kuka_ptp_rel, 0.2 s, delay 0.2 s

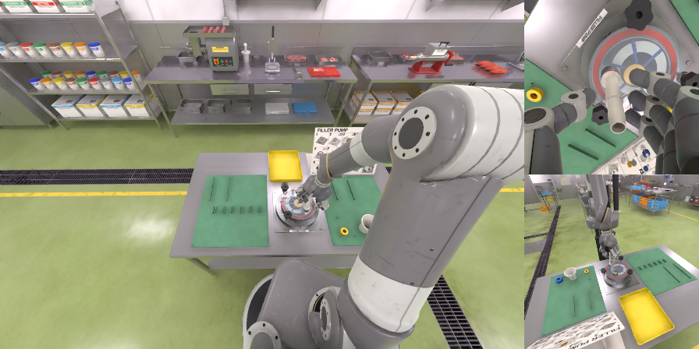R joints -15 22 4 128 -6 31 -57, 462 145 180, 3 6 -100, 41 91 6, 42, tips 0 -32 176, 30 30 177, 0 33 178, -30 30 177. Torso joints 905. Base. Camera 8 187 910, 55 25 -80, 41 -91 0

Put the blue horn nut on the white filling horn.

PTP_REL {A1 -0.48, A2 -0.72, A3 -0.30, A4 -0.31, A5 -0.76, A6 1.43, A7 0.20}
GRIP(44.0)
SET_thumb({thumb_x 0.0, thumb_y -1.2, thumb_z 0.1})
